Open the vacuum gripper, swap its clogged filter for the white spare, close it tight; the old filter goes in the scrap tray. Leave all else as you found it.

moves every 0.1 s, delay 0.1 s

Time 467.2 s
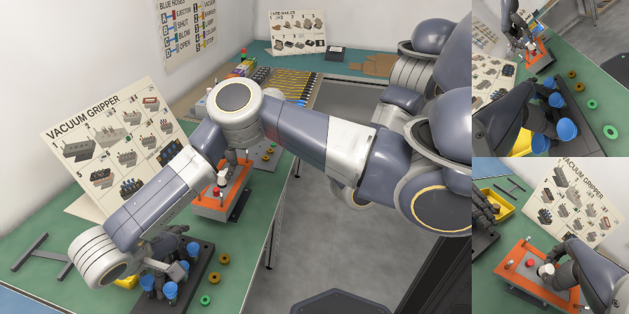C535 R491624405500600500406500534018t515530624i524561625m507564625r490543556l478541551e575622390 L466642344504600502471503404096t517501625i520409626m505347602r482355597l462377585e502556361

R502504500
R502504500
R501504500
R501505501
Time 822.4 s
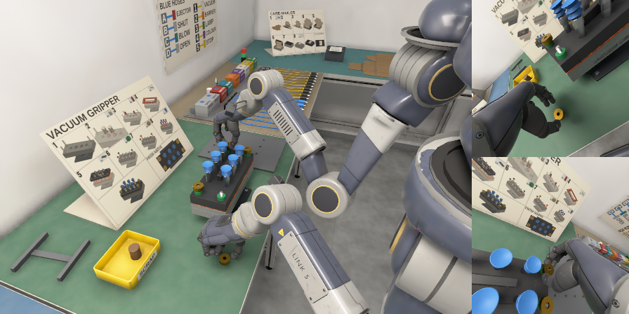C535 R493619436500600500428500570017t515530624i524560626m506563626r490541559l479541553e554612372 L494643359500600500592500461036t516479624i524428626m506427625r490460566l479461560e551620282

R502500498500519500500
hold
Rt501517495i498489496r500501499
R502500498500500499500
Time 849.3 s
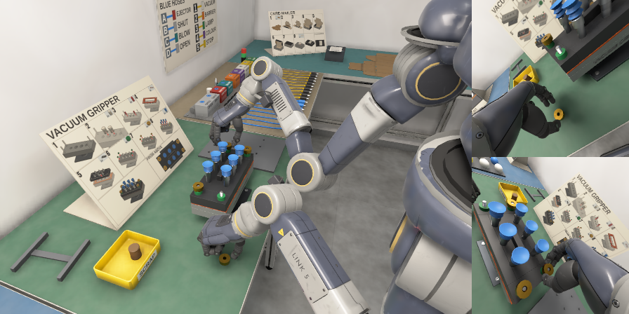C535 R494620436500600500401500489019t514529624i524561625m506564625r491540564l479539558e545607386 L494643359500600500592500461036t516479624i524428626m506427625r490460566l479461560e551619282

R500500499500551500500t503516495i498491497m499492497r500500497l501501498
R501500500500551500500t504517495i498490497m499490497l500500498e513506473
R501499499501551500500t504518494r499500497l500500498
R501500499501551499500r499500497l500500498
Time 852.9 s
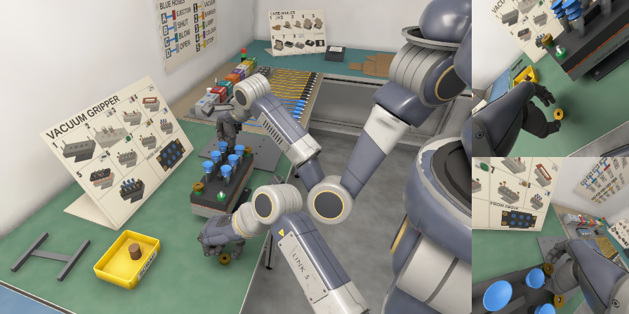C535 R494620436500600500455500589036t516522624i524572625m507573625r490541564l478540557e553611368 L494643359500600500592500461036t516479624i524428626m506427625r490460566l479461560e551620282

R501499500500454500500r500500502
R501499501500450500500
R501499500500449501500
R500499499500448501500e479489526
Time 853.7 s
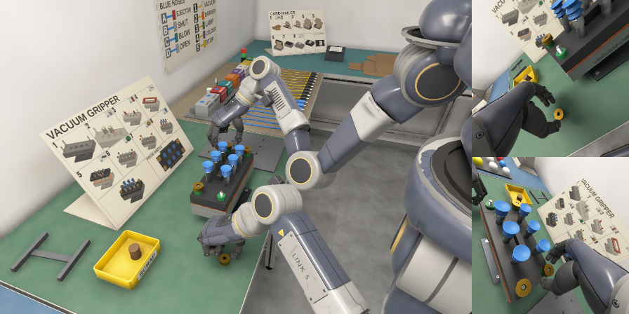C535 R494620436500600500406500466036t515521624i524572625m507573625r490541566l479539560e545606388 L494643359500600500592500461036t516479624i524428626m506427625r490460566l479461560e551620282

R502499499
hold
hold
Rt500505500i500496500m500495500
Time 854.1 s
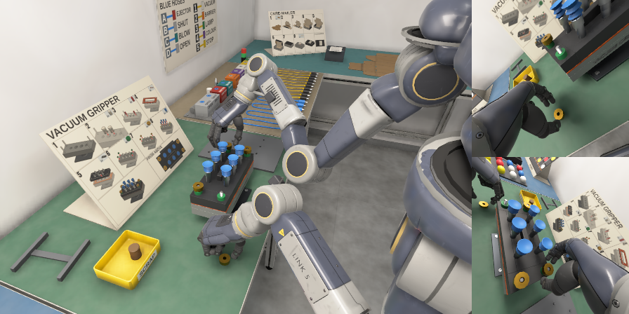C535 R494620436500600500410500457036t515521624i524572625m507573625r490541566l479539560e543605391 L494642359500600500592500461036t516479624i524428626m506427625r490460566l479461560e551620282

hold
Ri500496500m500495500
Rt500504500i500496500m500495500
Ri500496500m500495500
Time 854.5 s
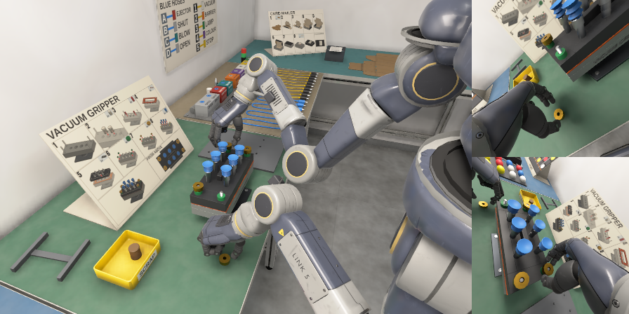C535 R494620437500600500409500458026t515526624i524568625m507567625r490541566l479539560e543605391 L494643359500600500592500461036t516479624i524428626m506427625r490460566l479461560e551620282

Rt500504500i500496500m500495500
Rt500499500i500496500m500500499
Ri500496500m500500499
R500500499500512500500i500496500
R500500499500533500500t501505499i500499499m500497499r500500499
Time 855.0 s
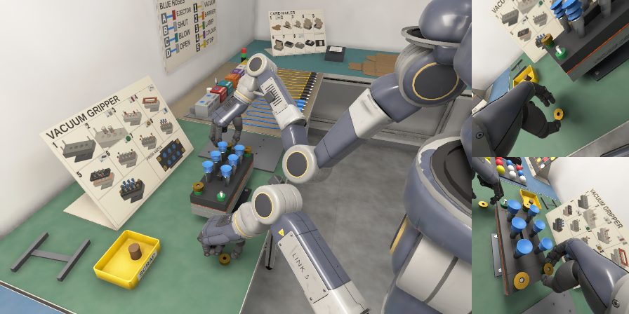C535 R494620437500600500409500458022t515527624i524563625m507565625r490541566l479539560e543605391 L494643359500600500592500461036t516479624i524428626m506427625r490460566l479461560e551620282

R501499499500546500500t501511498i499497499m499495499r500500497l500500498e516514467
R501499500501550500500t501512498m499494499l501500497
R501499500501551500500t501512497i499495498m500493498r500500497
R501500500500551500500t502513497i499493498m500492497r500500497l501501497
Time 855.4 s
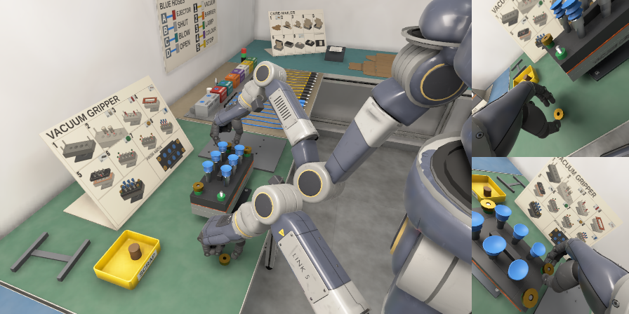C535 R494620436501600500402501518020t514529624i524562625m506564625r490541564l479539558e550610379 L494642359500600500592500461036t516479624i524428626m506427625r490460566l479461560e551620282

R501500500500551500500e507501477
R501499500500552500500r500500497l500500498
R502499500501540500500i498494498l500500498
R502499500501519500500t507513496r500500497l500500498
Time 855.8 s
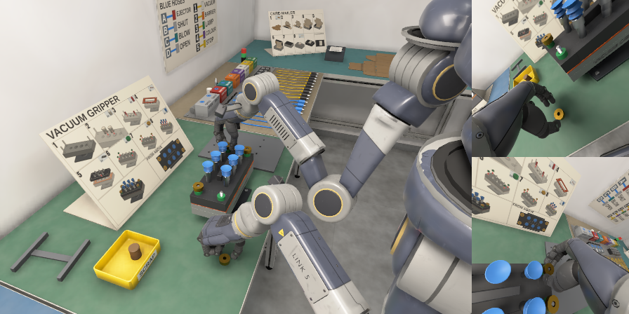C535 R493620437500600499443501582019t511530624i525562625m506564625r491541561l479540555e553611369 L494642359500600500592500461036t516479624i524428626m506427625r490460566l479461560e551619282

Rt508516495i498492497m500492496l500501498
Rt509518495i498491497m499491496r499501498
R501499499t509518494m499490496l500501499
Rt505509498i499495499m500495499
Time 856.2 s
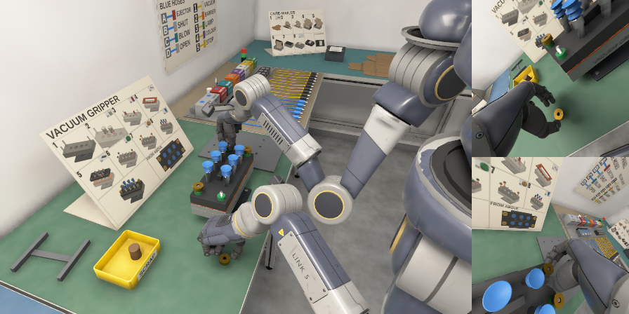C535 R494620437500600500457500590018t511530624i524562625m506563625r490541558l479540552e553611368 L494643359500600500592500461036t516479624i524428626m506427625r490460566l479461560e551620282

Rt500499500i500500501m501500500r501499501l500499501
Rt500498500i500501500m500501500l500499501
Rt500497500i500503499m500503499
Rt501497500i500504499m500504499
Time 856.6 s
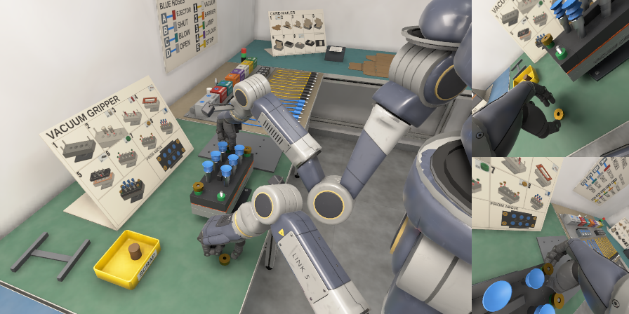C535 R494620437500600500457500591022t510528624i524563626m507565625r491540558l478540553e553611368 L494642359500600500592500461036t516479624i524428626m506427625r490460566l479461560e551620282

Rt502493500i500508500m500507500r500500502l501500502
Rt503495500l501499504
Rt503497500r499501504
Ri499502500r499500504l500500503
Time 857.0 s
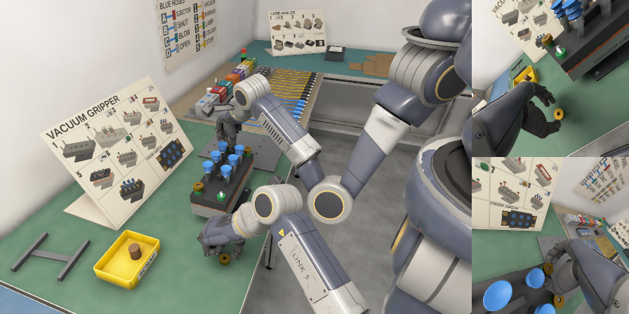C535 R494620437500600500458500591035t512522624i524571625m507572625r491540560l479539556e553610368 L494642359500600500592500461036t516479624i524428626m506427625r490460566l479461560e551620282

Rt502499500r499500504l500500503
Rr500500502l500500502
Rr500500502
Rl500500501
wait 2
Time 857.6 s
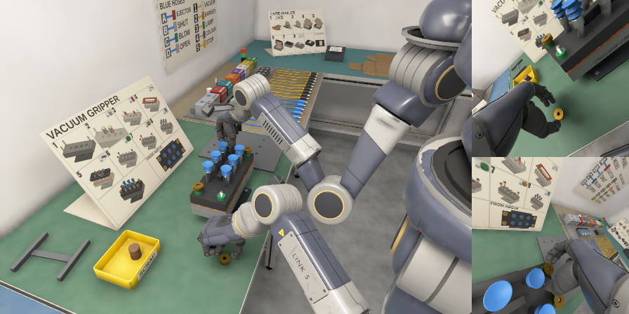C535 R494620437500600500458500591037t515521624i523573625m507572625r490540566l479539559e553610368 L494643359500600500592500461036t516479624i524428626m506427625r490460566l479461560e551620282

R501500499500482500500
R501500499500464500500
R501499500500458500500
R501499500500457500500
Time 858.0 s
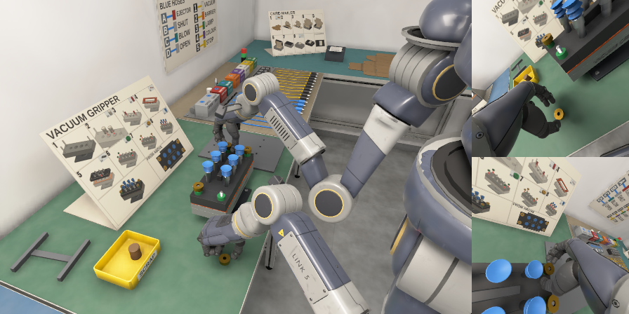C535 R494620436501600500429500571037t515521624i523573625m507572625r490540566l479539560e554612370 L494642359500600500592500461036t516479624i524428626m506427625r490460566l479461560e551620282

R501499500500457501500e487495518
R500499500500457501500
R500498500500457501500
R501498500500461500500
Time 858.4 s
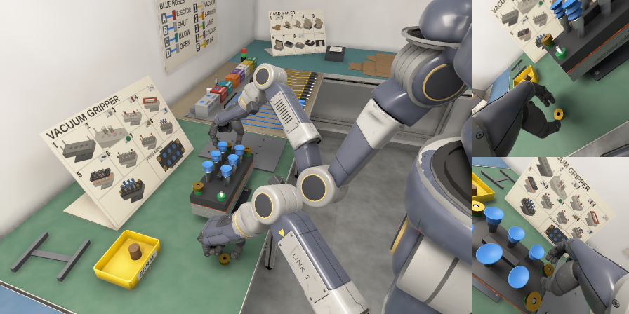C535 R494620436500600501401500512037t515521624i523573625m507572625r490540566l479539560e550610378 L494643359500600500592500461036t516479624i524428626m506427625r490460566l479461560e551620282

R501499500500476500500
hold
hold
hold
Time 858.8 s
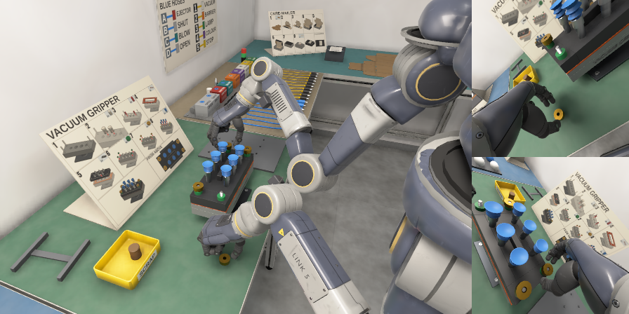C535 R494620437500600501402500483037t515521624i523573625m507572625r490540566l479539560e546607386 L494643359500600500592500461036t516479624i524428626m506427625r490460566l479461560e551620282

R501499499500500500500t500504500i500495500m500495500
hold
Ri500495500m500495500
Rt500503501i500495500m500495500
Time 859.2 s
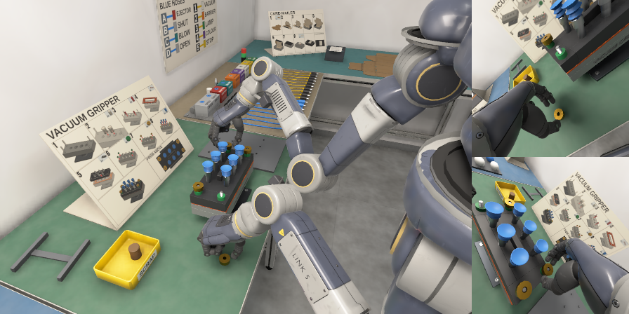C535 R494620437500600500402500482029t515524624i523568625m507568625r490540566l479539560e546607386 L494642359500600500592500461036t516479624i524428626m506427625r490460566l479461560e551620282

Ri500495500m500495500
Rt500504500i500495500m500495500
Rt500506500i500495500m500499500
Rt500502500i500499500m500499500
Rt501513496i499494498m499493497r500500499l500500499
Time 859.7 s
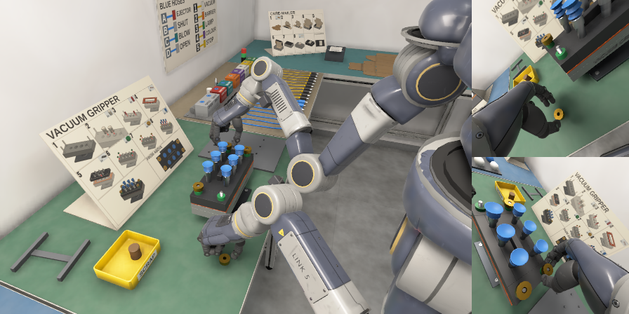C535 R494620437500600500402500483021t515527625i524563626m507564626r490540566l479539560e545607386 L494643359500600500592500461036t516479624i524428626m506427625r490460566l479461560e551620282

Rt503525491i498488496m499487494r500500497l500500497
Rt504533486i498484494m499483492l501500497
Rr500500497l501501497
R500499499500508500500t503532486i497483493m500483492r500500497l501501497
R500499499500522500500
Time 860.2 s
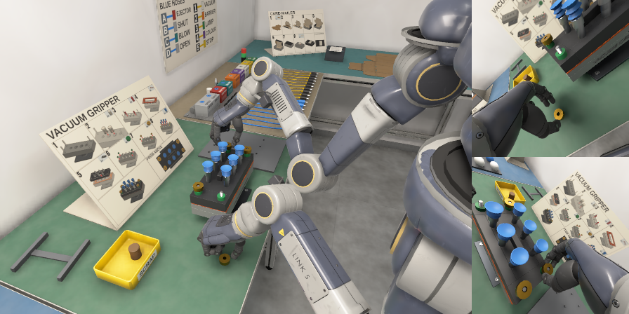C535 R494620437500600500402500483017t516530624i525561625m506562625r490540563l479539556e546607386 L494642359500600500592500461036t516479624i524428626m506427625r490460566l479461560e551620282

R500499499500531500500i496484494r500500497l500500498
R501499499500534500500e512507478
R501499500501534500500t510533486m497483492r500501497l500500498
R501499500501534500500
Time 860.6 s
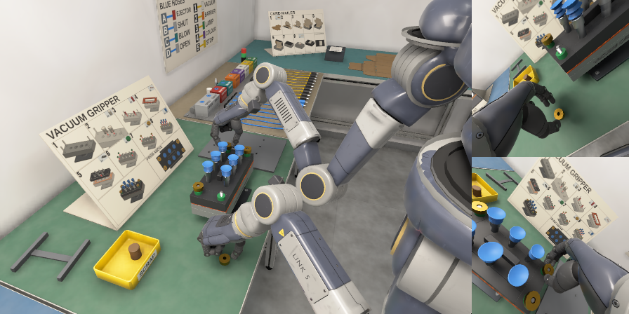C535 R494620436500600500403500524017t508530623i524560625m508563625r490540559l479540554e550610378 L494642359500600500592500461036t516479624i524428626m506427625r490460566l479461560e551620282

R502499500500534500500t515533487m497482492l500501498
R502499500500534500500t516532487r500501499
R501499500500535500500
R501499500500535500500t518532487r500501499l500501499e492494486
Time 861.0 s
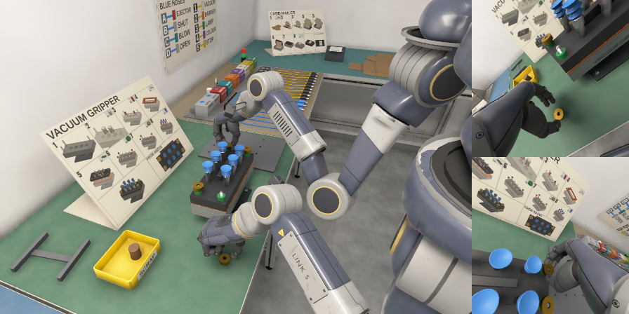C535 R493620437500600500427500568015t506531623i524560625m505562625r490541557l479541551e554612371 L494643359500600500592500461036t516479624i524428626m506427625r490460566l479461560e551620282

R500498498500527500500t519532486i497483493m501485493r499501499
R500498498500513499500
Rt521531486i496482492m501487493r500501499
R500498498500501500500
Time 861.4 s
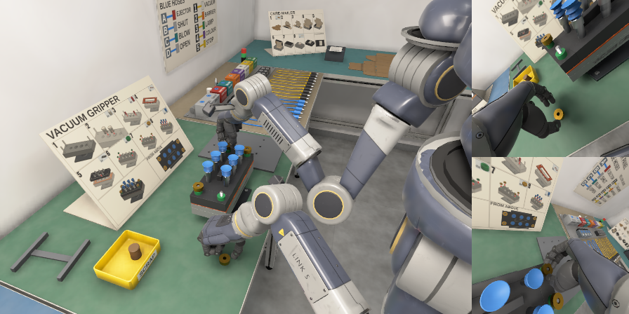C535 R494620437500600500457500590013t505532623i526560625m506559625r490542556l478542551e552610367 L494643359500600500592500461036t516479624i524428626m506427625r490460566l479461560e551620282

Rt523531486m499486493r500501500
hold
Rt513516496i496490497m500492497
Rt499500500i500499500m501500500
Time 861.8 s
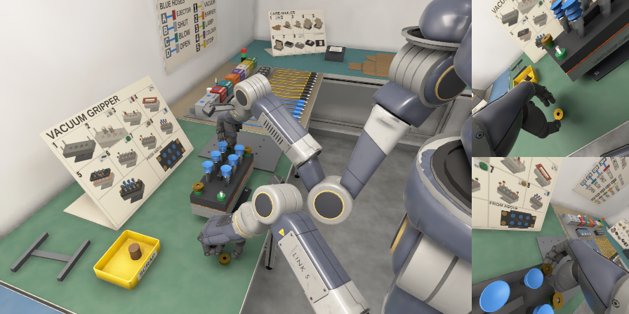C535 R494620437500600501457499590012t506533623i526560625m505559625r490543556l478542550e553611367 L494642359500600500592500461036t516479624i524428626m506427625r490460566l479461560e551620282

Rt500499500i500501500m501502500
Rt501498500i500503500m500502500
Rt502497500i500504500m500503500
Rt504492501i500508500m500507500r500499502l500499501
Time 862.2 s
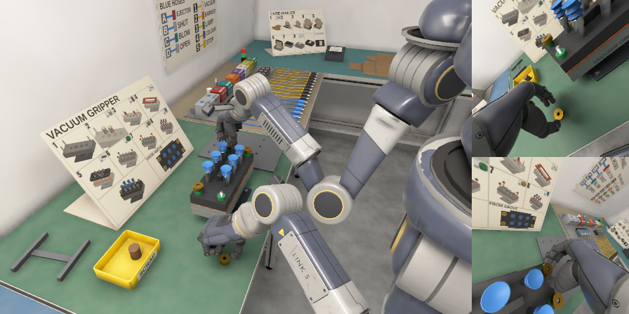C535 R494620437500600501458500591018t504530623i527563625m506563625r490543556l478542550e552610367 L494642359500600500592500461036t516479624i524428626m506427625r490460566l479461560e551620282

Rt508489501i498509500m500511500r500499503l500499503
Rt508493501r500498506l501498506
Rt505498501i498503500m500504500r500499504
Rt503501500m500499500l500500502
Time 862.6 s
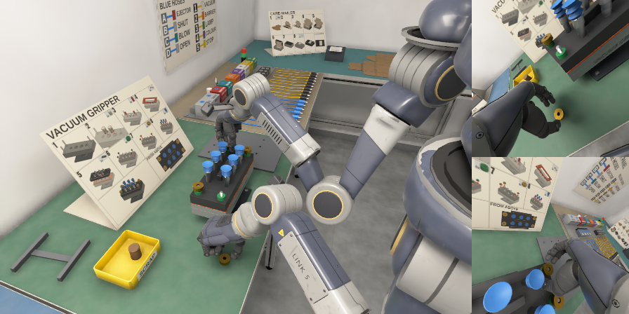C535 R493620437500600500458500591038t513520624i525572625m506574625r490541561l479540555e552610367 L494643359500600500592500461036t516479624i524428626m506427625r490460566l479461560e551620282

Ri499500500m500499500r500500502l500500502
hold
Rr500500502
Rr500500502l500500502
hold
R501500499500490500500
R500500499500473500500r500499501
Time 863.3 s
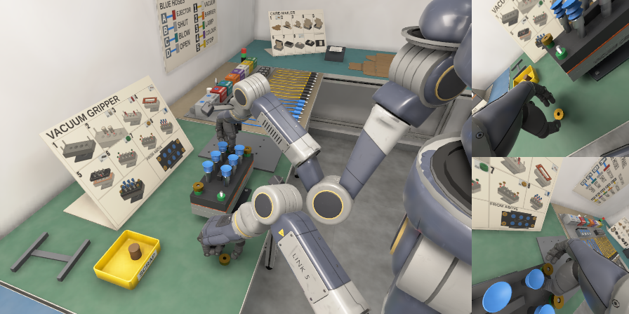C535 R494620437500600500458500591036t515521624i524573625m506573625r490541565l478539559e552610367 L494643359500600500592500461036t516479624i524428626m506427625r490460566l479461560e551620282

R501500500500462500500r500499501
R502500500500459500500
R501499500500459500500
R500499500500459501500
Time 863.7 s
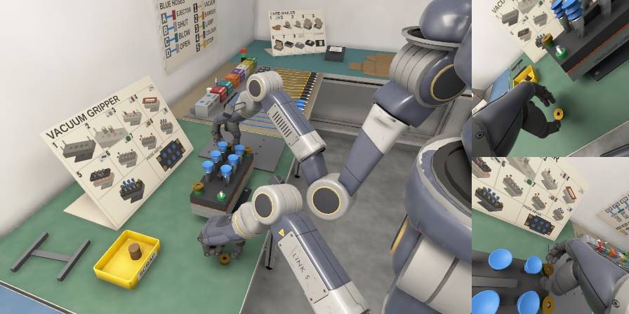C535 R494620437501600500419501559036t515521624i524573625m506573625r490540566l478539559e554612373 L494642359500600500592500461036t516479624i524428626m506427625r490460566l479461560e551620282

R500499500500468501500e487493515
R501499499500485501500
hold
R502499499500500500500
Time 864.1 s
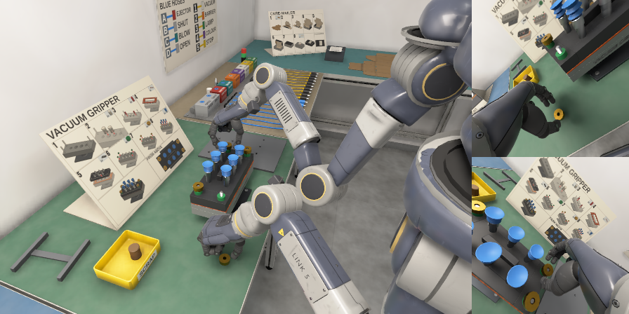C535 R493620437500600501402500518036t515521624i524573625m506573625r490540566l478539559e550610379 L494643359500600500592500461036t516479624i524428626m506427625r490460566l479461560e551619282

hold
Rt500504500i500495500m500495500
hold
Ri500495500m500495500
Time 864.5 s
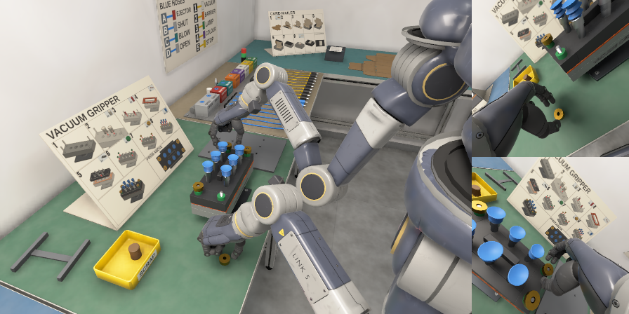C535 R494620437500600501402500518034t515522624i524571625m506572625r490540566l478539559e550610379 L494642359500600500592500461036t516479624i524428626m506427625r490460566l479461560e551619282

Rt500503501i500495500m500495500
Ri500495500m500495500
Rt500504500i500495500m500495500
Rt500506500i500495500m500499500
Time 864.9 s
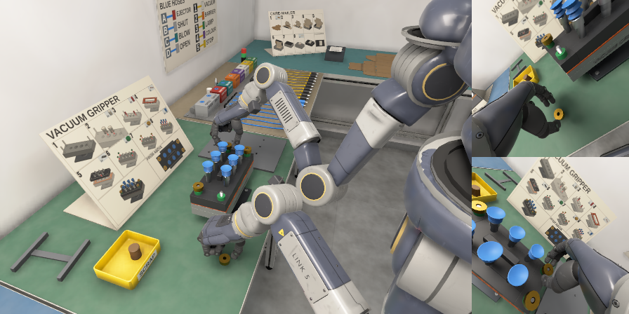C535 R494620437500600501402500518023t515526625i524564626m506565626r490540566l478539559e550610379 L494643359500600500592500461036t516479624i524428626m506427625r490460566l479461560e551619282

Rt500501500i500494500
R501500499500507500500t501509498i499496499m500495498
R501500499500520500500t502524492i498490496m499487495r500500497l501500498
R501500499500528500500t504531488i497487494m499484493
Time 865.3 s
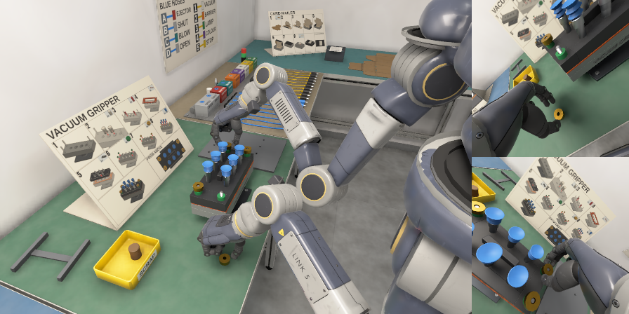C535 R494620437500600500402500522020t515528625i524561626m506564626r490540566l478539559e550610378 L494643359500600500592500461036t516479624i524428626m506427625r490460566l479461560e551619282

R501500500500531500500r500500497l501500497
R501499501500531500500t508532487i497485494m499482492r500500497
R501499501500532500500t512535485i497484494m499480491l500500498
R502499501500532500500t515539481i496482492m499478489r500500497l500500498
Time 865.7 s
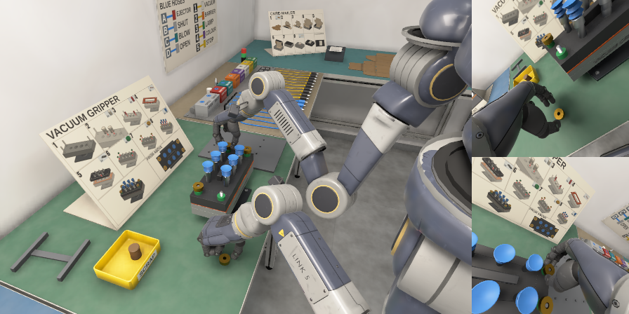C535 R493620436500600500421500562016t507530624i524559625m506563626r490540562l479539556e554612372 L494642358500600500592500461036t516479624i524428626m506427625r490460566l479461560e551619282

R502499501500532499500t518540480i496482492m500477488l500500498e492494487
R502499500501525499500t520539481i496481492r500501497l500501498
R500498499501512500500t520538481i496478491m505485493l500501498
hold
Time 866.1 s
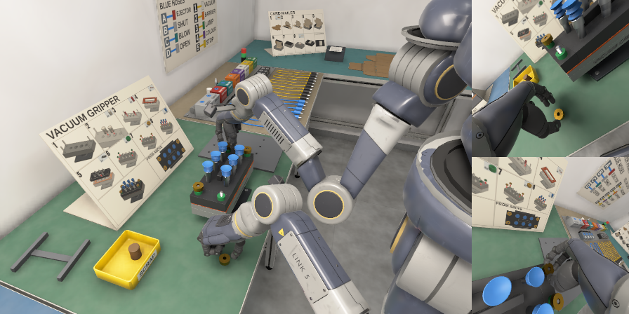C535 R493620437500600500455500589010t504533622i525560625m500558624r490540559l479540554e553610367 L494642359500600500592500461036t516479624i524428626m506427625r490460566l479461560e551619282

Rt522537481i493479490m504484492r500501498l500501498
Ri488479489m500483491
Rt511520493i494488495m499491496r500501500l500500499
Rt499500500i506495499m498501500r500499501l500499501
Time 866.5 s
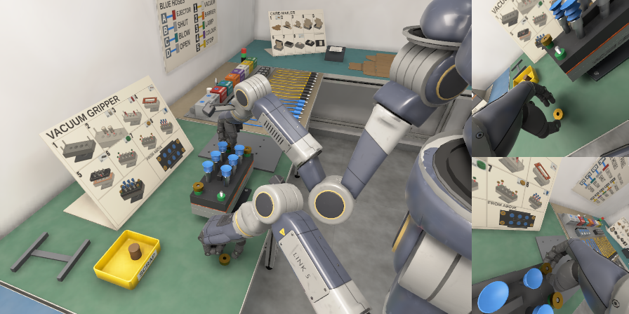C535 R495620438500600501459499591010t507534622i525561626m508557624r490542557l478541551e553610367 L494642359500600500592500461036t516479624i524428626m506427625r490460566l479461560e551619282

Rt499498500i504498499m499504501
R496499495t499498500i502499499m499505501
Rt501497500i502502499m499504500
Rt505493501i500509500m500508500r500500502l501500502
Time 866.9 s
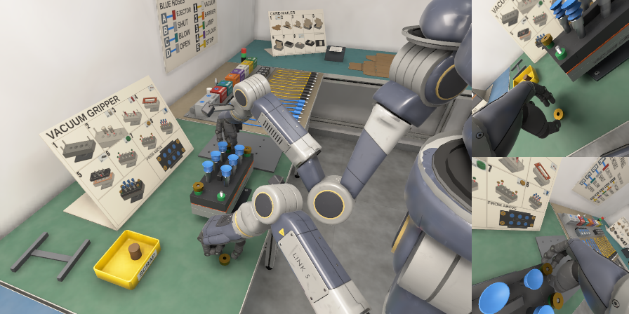C535 R494620437500600501459499591014t504532622i531559625m505561625r490541558l478540552e552610367 L494643359500600500592500461036t516479624i524428626m506427625r490460566l479461560e551619282

Rt509488501i498513500m501514500l501498503
Rt511489501i495510500m501512500r500501504l500499505
Rt506496501i494505501m501504501r500500504
Rl500500503
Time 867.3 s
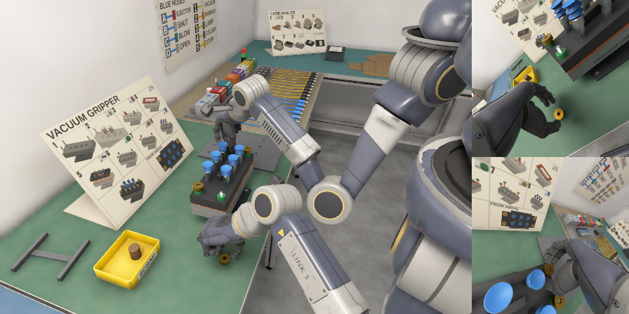C535 R493620437500600501458500591037t513520624i529571625m506574625r491541560l479539555e552610367 L494643359500600500592500461036t516479624i524428626m506427625r490460566l479461560e551619282

Rt500502500i497500500r499500502
Rm500499500r499500502l501500502
Rt500501500i499500500r500500502
Rr500500502l500500501
hold
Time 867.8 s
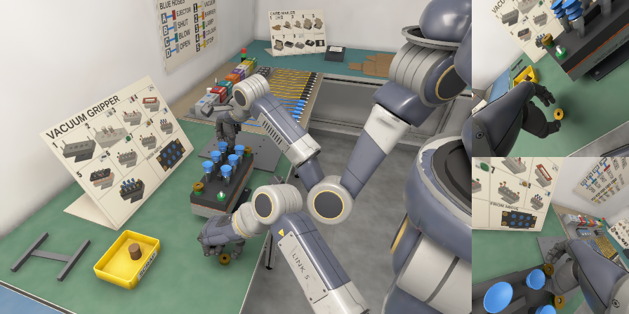C535 R493620437500600501458500591037t515521624i524573625m506573626r490541565l479539560e552610367 L494643359500600500592500461036t516479624i524428626m506427625r490460566l479461560e551619282

R501497499
R501493500
R501491500
R501491500
R501491501
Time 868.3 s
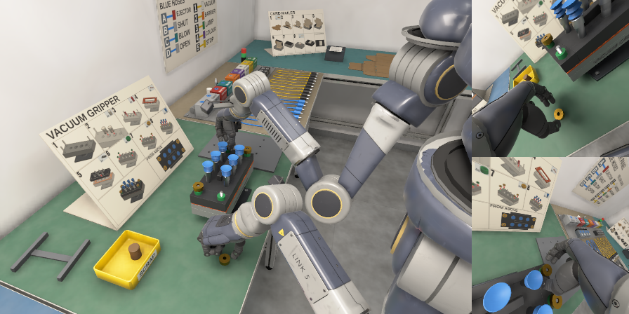C535 R493618437500600500458500591037t515521624i524573625m506573626r490541566l478539560e551609367 L494643359500600500592500461036t516479624i524428626m506427625r490460566l479461560e551619282

R501490500
R504490504500497500500
R508490512500491500500
R511491517500488500500 L501502500
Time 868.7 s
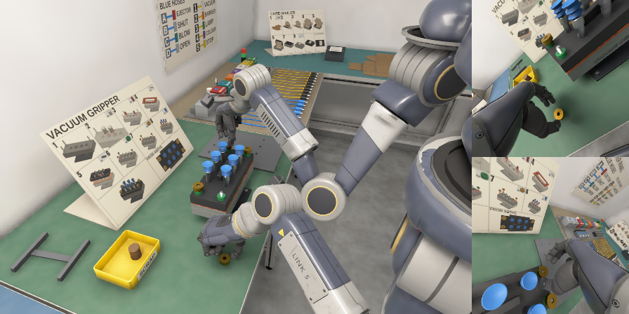C535 R494614438500600501456500590037t515521624i524573625m506573626r490541566l478539560e548608368 L494643359500600500592500461036t516479624i524428626m506427625r490460566l479461560e551619282

R512491518500487500500 L502506500
R515491520500485500500 L502509500
R519492522500483500500 L501509500
R521493524500483500500 L501509500
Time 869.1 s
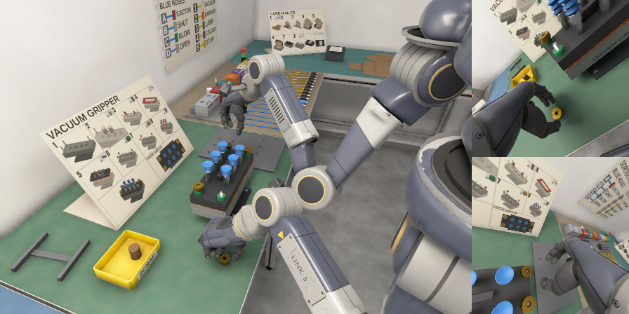C535 R499610446501600500438500579037t515521624i524573625m506573626r490541566l478539560e545607374 L494645359500600500592500461036t516479624i524428626m506427625r490460566l479461560e549619280

R521493524500482501500e488491525 L501507500
R521493524500482501500 L501505500
R521493524500482500500 L501505499
R522493524500482500500 L501504499
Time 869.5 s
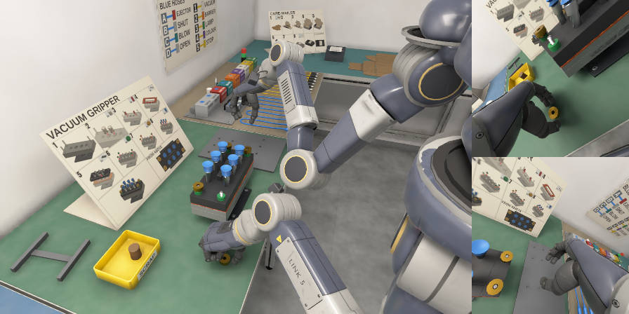C535 R508607457500600500419500559037t515521624i524573625m506573626r490541566l478539560e540603386 L494648359500600500592500461036t516479624i524428626m506427625r490460566l479461560e547619278

R522493525500482500500
R522493525500482500500
R522493524500482500500
R517494518501486500500
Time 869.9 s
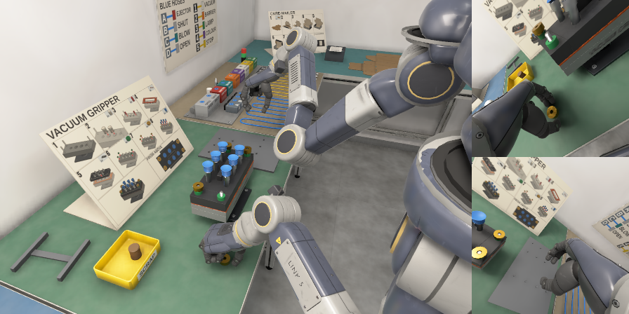C535 R518604468500600500406500535037t515521624i524573625m506573626r490541566l478539560e538597403 L494650359500600500592500461036t516479624i524428626m506427625r490460566l479461560e547619278

R508496508
R502499500500499500500
hold
R500499498
